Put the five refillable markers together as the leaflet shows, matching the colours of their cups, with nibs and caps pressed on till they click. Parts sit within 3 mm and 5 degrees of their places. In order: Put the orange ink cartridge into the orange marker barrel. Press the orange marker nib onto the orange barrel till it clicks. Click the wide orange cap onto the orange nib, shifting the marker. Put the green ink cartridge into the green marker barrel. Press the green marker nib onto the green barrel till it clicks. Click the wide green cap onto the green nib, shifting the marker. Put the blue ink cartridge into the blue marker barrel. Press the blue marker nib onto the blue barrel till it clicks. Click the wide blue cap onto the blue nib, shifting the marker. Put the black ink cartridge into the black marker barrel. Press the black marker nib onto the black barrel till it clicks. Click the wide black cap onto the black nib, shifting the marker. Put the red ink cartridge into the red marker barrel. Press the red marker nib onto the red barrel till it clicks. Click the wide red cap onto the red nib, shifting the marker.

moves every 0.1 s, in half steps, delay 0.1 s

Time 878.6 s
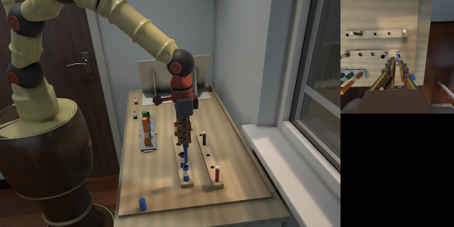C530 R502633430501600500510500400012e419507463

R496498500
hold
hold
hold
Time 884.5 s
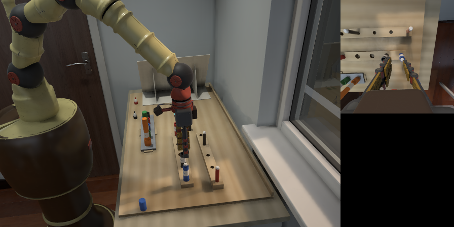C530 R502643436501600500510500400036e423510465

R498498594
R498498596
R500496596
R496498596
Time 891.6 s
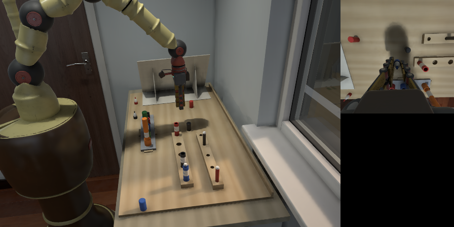C530 R502649529501600500509500400020e425511511

R493474410
R496486406
R498492402
R500494402
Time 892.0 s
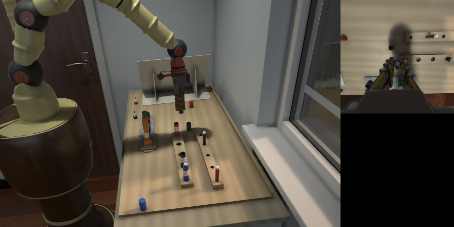C530 R501645510501600500509500400020e422507501

R500496402
R500496404
R498496404
R498496404
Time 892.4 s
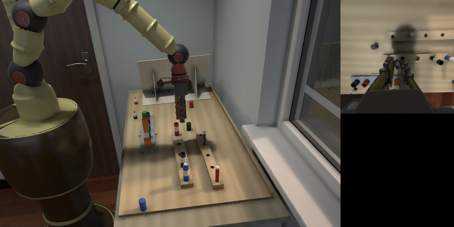C530 R501644490501600501509500400020e422506492

R498496404
R498496404
R498496404
R498494406
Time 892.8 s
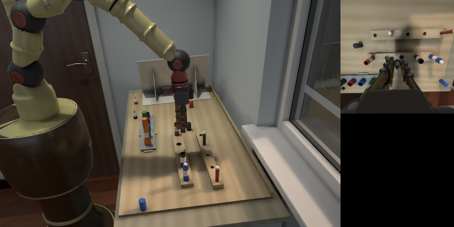C530 R501644470501600501509501400020e422507482

R498494406
R498494406
R498496406
R497496408
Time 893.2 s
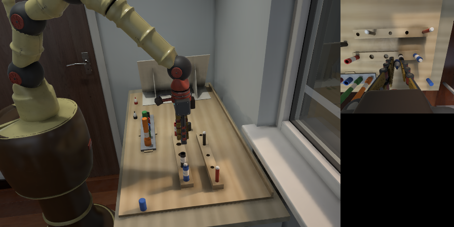C530 R501644450501600501510501400020e422508472

R499500416
R497506430
R498516450
R499522468
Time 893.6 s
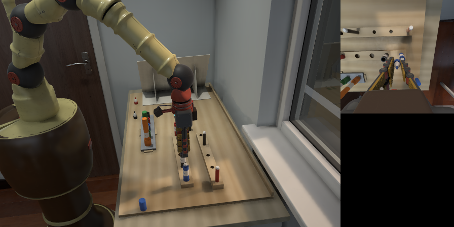C530 R501645433501600501509501400020e423511463

R501522482
R498516490
hold
hold
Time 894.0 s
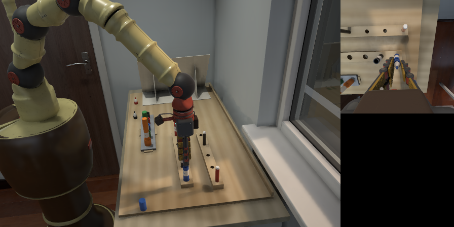C530 R502650429501600500509500400020e425515460

R498496502
hold
hold
hold
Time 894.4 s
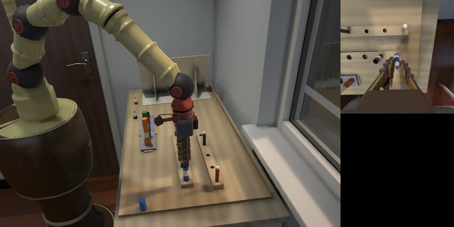C530 R502650429501600500509500400020e425515460

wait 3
R498496504
R498496506
hold
hold
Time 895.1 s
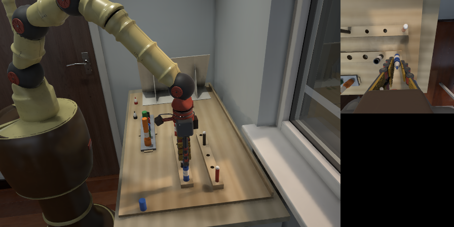C530 R502650429501600500509500400020e425515460

hold
R496498504
R496500506
R496502504
R498504502
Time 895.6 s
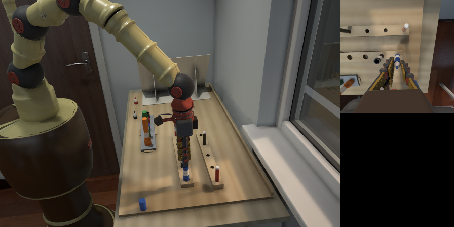C530 R501650430501600500509500400020e425515461

R498504502
R498504502
hold
hold
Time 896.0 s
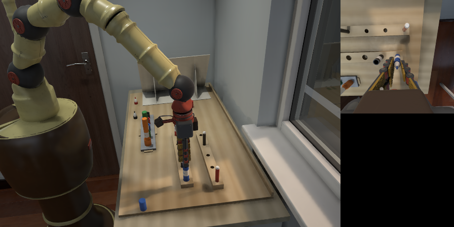C530 R501652430501600500509500400020e426516460

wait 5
R498498500
R496500498
R496502498
R498502502
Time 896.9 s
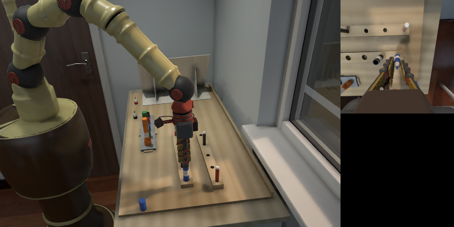C530 R501652429501600500509500400020e426516460

R498504502
R498504502
R498504502
R498506502
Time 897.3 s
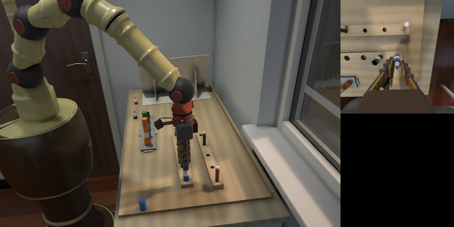C530 R501654429501600500509500400020e426517460

R498508502
R496510502
hold
hold
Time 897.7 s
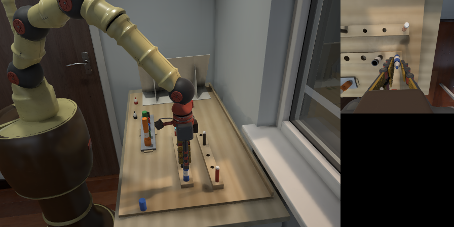C530 R502654429501600500509500400020e427518460

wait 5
R494506502
R494502502
R494496502
R496492502
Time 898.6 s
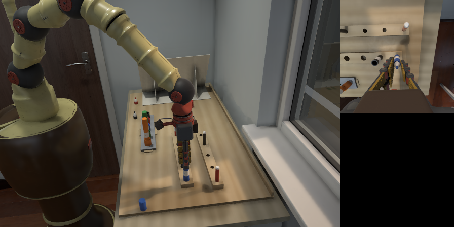C530 R502654429501600500509500400020e427518460

R496490502
R498488504
R496490504
hold
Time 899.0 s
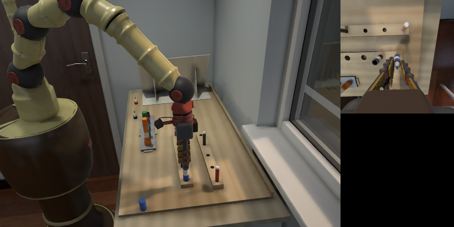C530 R501653429501600500509500400020e426517460

hold
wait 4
R498498502
R498502502
R498502502
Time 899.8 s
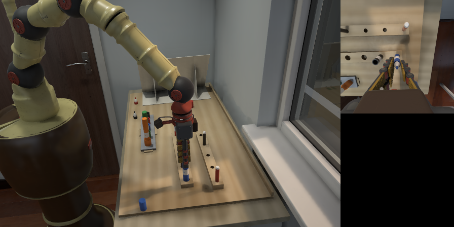C530 R501653429501600500509500400020e426517460

R498502502
hold
R498498502500500500518
hold
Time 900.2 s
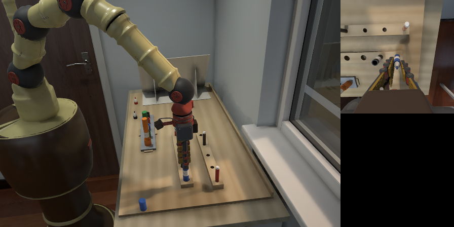C530 R501654429501600500509500400020e426517460

hold
hold
hold
hold
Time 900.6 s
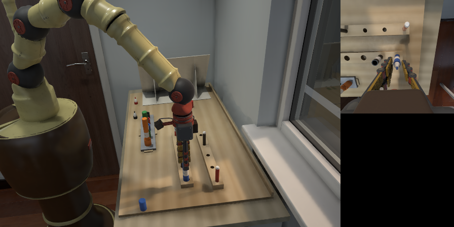C530 R501654429501600500509500400037e427517460

hold
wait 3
R498490500
R498484500
R498474502
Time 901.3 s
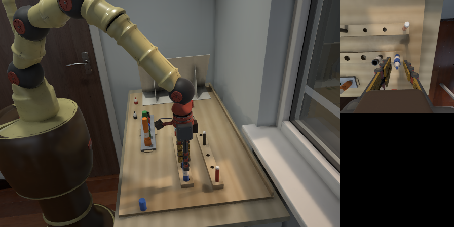C530 R501653429501600500509500400038e426517460

R496466504
R498454502
R496446500
R492438496
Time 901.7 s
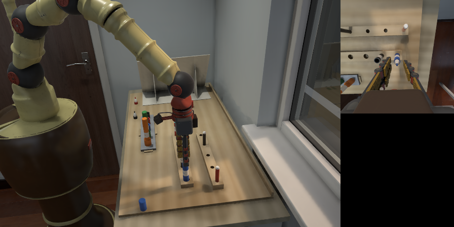C530 R501647429501600500509500400038e424514461

R482440489
R461464475
R439496460
R428516451
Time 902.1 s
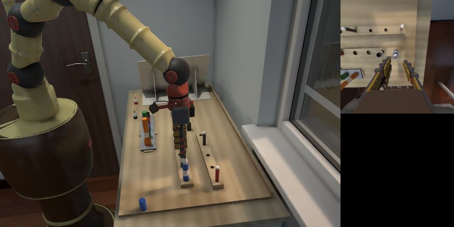C530 R498637426501600500509500400038e418507461

R430520451
R430528455
R434534457
R433540459
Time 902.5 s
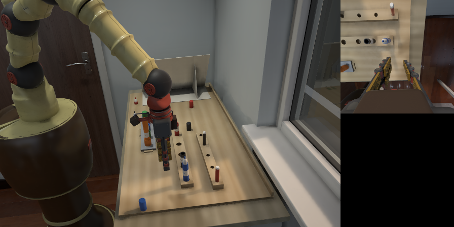C530 R483642416501600500509500400038e412506456

R437540460
R439542460
R443546464
R455552472
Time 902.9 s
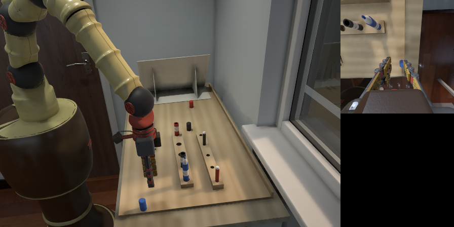C530 R470651407501600501509500400038e409508449

R469558483
R480556489
R490548494
R494540498
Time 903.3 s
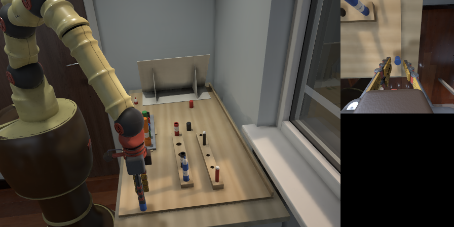C530 R463665402501600501509500400038e411516443

R496532502
R498522502
R498512502
R498504502
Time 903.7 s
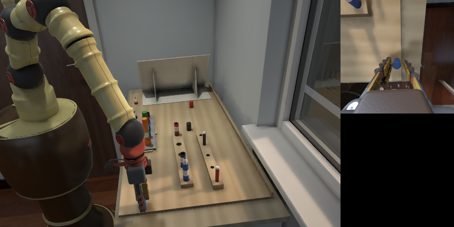C530 R463671402501600500509500400038e413519441

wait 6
R498496502500500500476
hold
hold
hold
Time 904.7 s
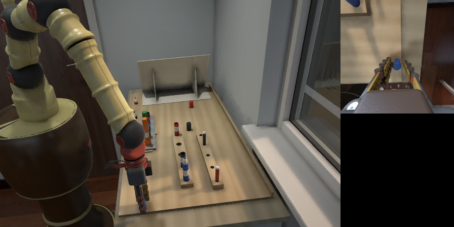C530 R463672402501600500509500400038e413519441

hold
hold
hold
hold
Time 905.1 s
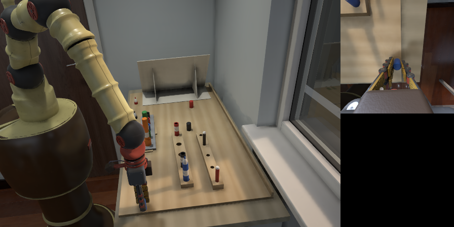C530 R463672402501600500509500400022e413519441

hold
hold
R498496502500500498490
hold
R498496502500500500500
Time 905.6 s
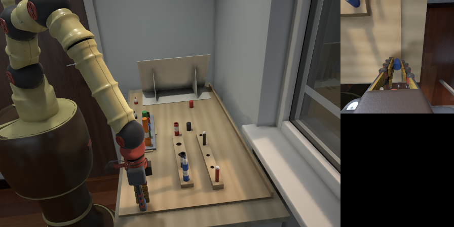C530 R463672402501600500509500400022e413519441

hold
hold
hold
hold
R498490502
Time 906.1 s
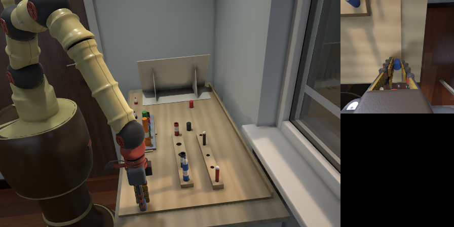C530 R463672402501600500509500400022e413519441

R498482502
R498468500
R498458500
R498446502
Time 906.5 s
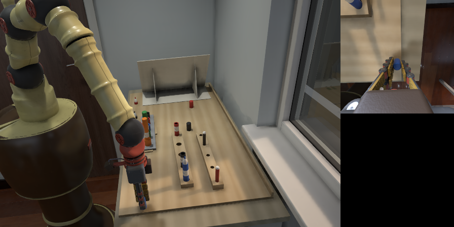C530 R463668402501600500509500400022e411516443

R502440506
R515432515
R527430525
R541432534
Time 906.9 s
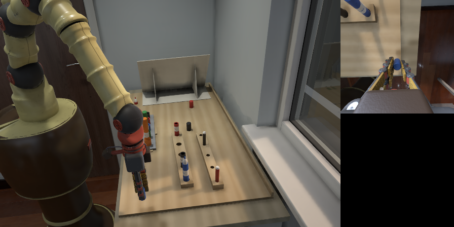C530 R464658403501600500509500400022e409511446

R547436540
R549440540
R551444540
R554454542
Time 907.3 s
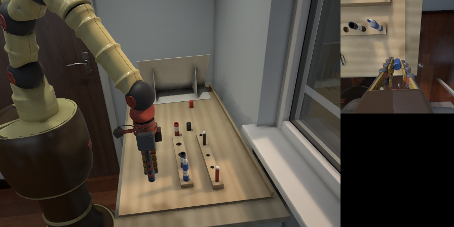C530 R474645410501600500509500400022e409505453

R560462546
R562474550
R562482550
R558488544
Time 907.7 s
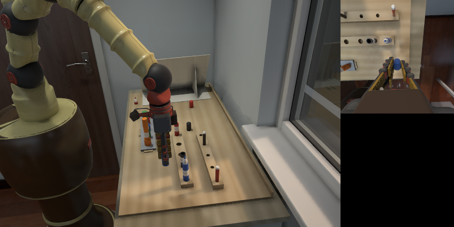C530 R486637420500600500509500400022e413505458

R551492538
R541498530
R531504523
R519508517
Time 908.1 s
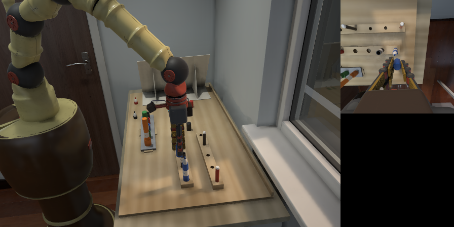C530 R498636427500600500509500400022e419507462

R508508510
R502504504
hold
hold
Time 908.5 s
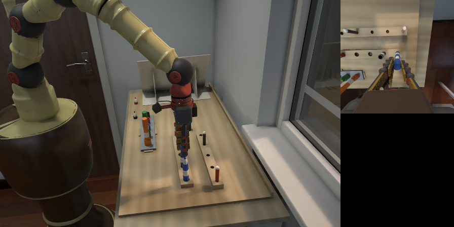C530 R501639430501600500509500400022e421509462

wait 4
R500500502
R500504500
R500508500
R498512500
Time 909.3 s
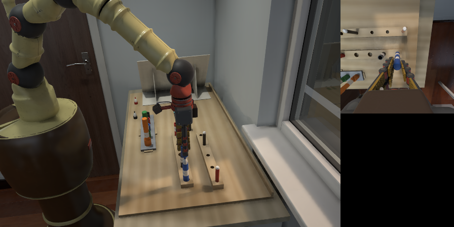C530 R501639429501600500509500400022e422510462

R498514502
R496514502
R498512502
R498510502
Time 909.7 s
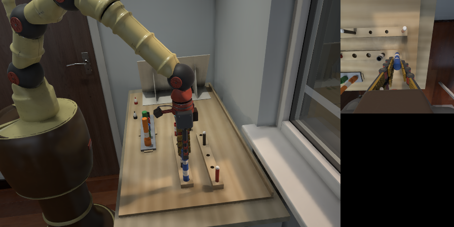C530 R501643429501600500509500400022e423512461

R498508502
R498504502
hold
R498498502
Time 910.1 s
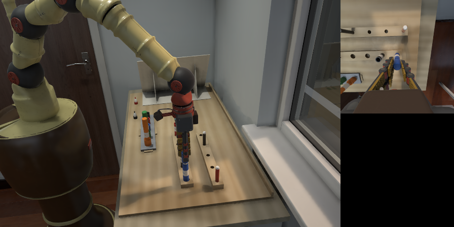C530 R502645429501600500509500400022e424513461

hold
hold
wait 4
R496498502
R496502502
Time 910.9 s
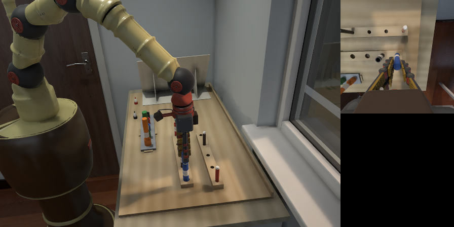C530 R502646429501600500509500400022e424513461

R496504502
R498506502
R498504502
R496504502
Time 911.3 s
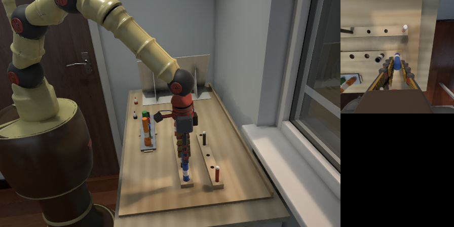C530 R501647429501600500509500400022e424514461

R496506502
R496508502
R496510502
hold
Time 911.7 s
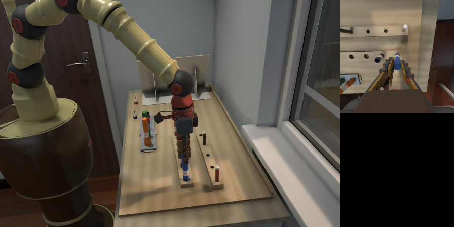C530 R501648429501600500509500400022e425514461

hold
R496510502
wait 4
R494506504
R494502504
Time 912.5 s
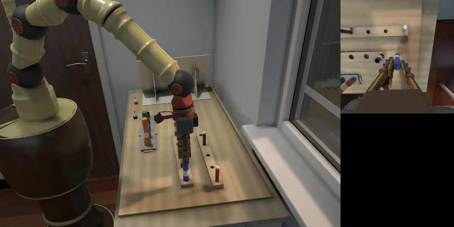C530 R502648429501600500509500400022e425515460

R496496502
R496490502
R496484502
R496482502
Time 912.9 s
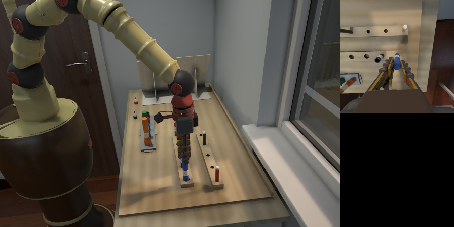C530 R502647429501600500509500400022e424514461

R496486502
hold
hold
R498496502
hold
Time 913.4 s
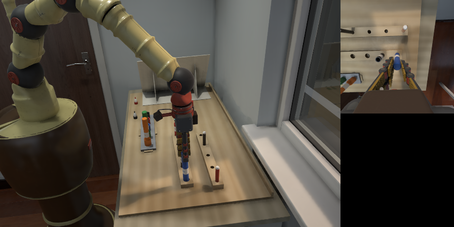C530 R501645429501600500509500400022e424513461

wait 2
R498488502
R498480502
R498466502
R496458504
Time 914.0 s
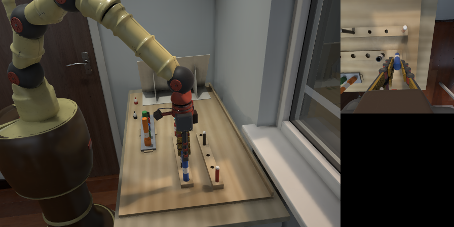C530 R501644429501600500509500400022e423512461

R488448512
R473448521
R453460534
R436478546
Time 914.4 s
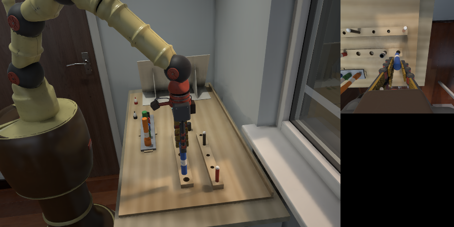C530 R499635431501600500509500400022e418506464

R434490554
R442492558
R457496568
R473498577
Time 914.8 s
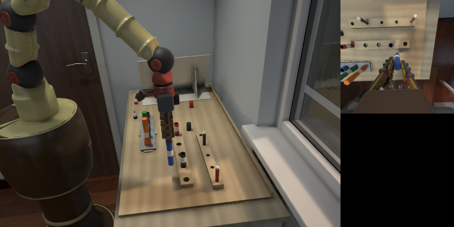C530 R487632442502600500509500400022e409498470

R483496583
R487496584
R487496584
R485496583
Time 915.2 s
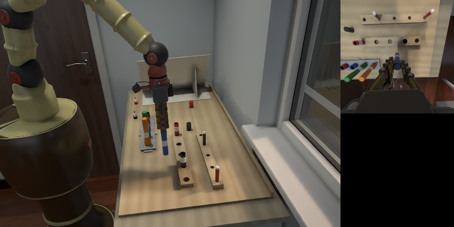C530 R482632460501600499509499400022e404494479

R487494582
R487496582
R487496582
R487496582
